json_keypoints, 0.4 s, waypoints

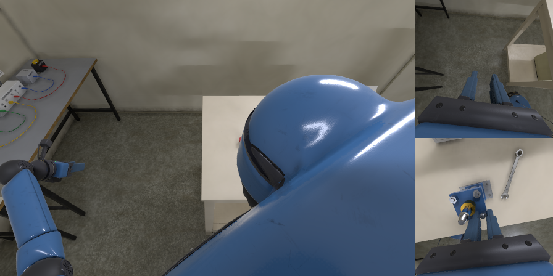R -1 -795 166, 0 0 -100, -77 -64 0, 17. L 722 9 207, 31 -48 -82, -84 -54 0, 30. Base. Head -48 52. Camera 81 -56 876, 41 -46 -79, -74 -67 0
{"right": {"points": [-1.8, -794.7, 286.4, 13.0, -782.7, 166.4, -15.8, -806.4, 166.3]}, "left": {"points": [685.4, 66.8, 305.7, 701.3, -4.6, 207.3, 743.6, 22.7, 207.2]}, "base": [0.0, 0.0, 0.000], "head": [-0.839, 0.908]}

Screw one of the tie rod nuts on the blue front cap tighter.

{"right": {"points": [-15.9, -793.8, 313.2, -1.1, -781.9, 193.3, -29.9, -805.6, 193.2]}, "left": {"points": [685.3, 66.8, 305.8, 701.2, -4.6, 207.4, 743.5, 22.8, 207.2]}, "base": [0.0, 0.1, 0.000], "head": [-0.837, 0.908]}
